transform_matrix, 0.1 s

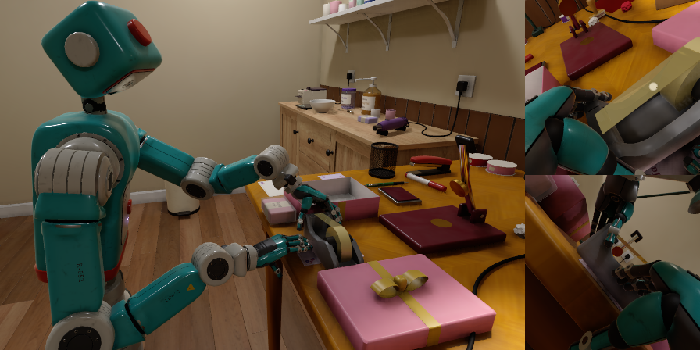R 397 -135 -4, 70 15 -70, 69 13 71, 63, tips 10 -8 81, 14 69 82, 3 70 83, -8 70 80, -19 69 68. L 470 -95 35, 0 -50 -86, -100 0 0, 63, tips 10 13 79, 14 -72 81, 3 -75 80, -8 -75 77, -19 -73 64. Camera 224 -643 354, 21 92 -33, 97 -23 -2
right matrix: -0.197 0.690 0.696 0.397 0.980 0.131 0.147 -0.135 0.010 0.712 -0.702 -0.004; gripper: 0.063; thumb: 0.010 -0.008 0.081; index: 0.014 0.069 0.082; middle: 0.003 0.070 0.083; ring: -0.008 0.070 0.080; little: -0.019 0.069 0.068
left matrix: 0.002 -1.000 0.003 0.470 -0.864 -0.003 -0.504 -0.095 0.504 -0.001 -0.864 0.035; gripper: 0.063; thumb: 0.010 0.013 0.079; index: 0.014 -0.072 0.081; middle: 0.003 -0.075 0.080; ring: -0.008 -0.075 0.077; little: -0.019 -0.073 0.064

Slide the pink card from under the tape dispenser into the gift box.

right matrix: -0.196 0.690 0.697 0.399 0.980 0.131 0.147 -0.135 0.010 0.712 -0.702 -0.010
left matrix: 0.004 -1.000 -0.002 0.470 -0.864 -0.002 -0.504 -0.098 0.504 0.003 -0.864 0.021; thumb: 0.010 0.008 0.081; index: 0.014 -0.066 0.081; middle: 0.003 -0.069 0.082; ring: -0.008 -0.070 0.079; little: -0.019 -0.068 0.067
